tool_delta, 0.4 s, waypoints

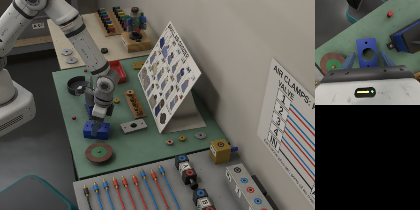R -226 1084 1251, -25 97 3, 12 0 99, 75. Base. Camera 1128, 0 62 79, 100 -1 0

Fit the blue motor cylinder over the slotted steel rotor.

R500500500500499499469 B501500500
